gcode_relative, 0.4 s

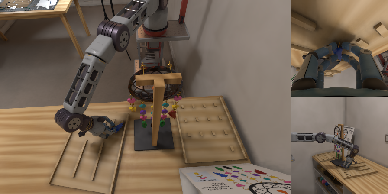R 851 -287 835, -18 42 -89, -91 -40 0, 10, tips 19 -13 145, 18 13 145, -18 13 145, -18 -12 145. Base. Camera 1146 -105 1551, -56 1 -83, 6 100 -2

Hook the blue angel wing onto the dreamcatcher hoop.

G91 G1 X0.3 Y1.0 Z-1.0 A0.0 B0.0 C0.0 S14.3
M100 (thumb) 0.0 -3.2 2.3
M100 (index) 0.0 3.3 2.3
M100 (middle) 0.0 3.3 2.3
M100 (ring) 0.0 -4.3 2.3
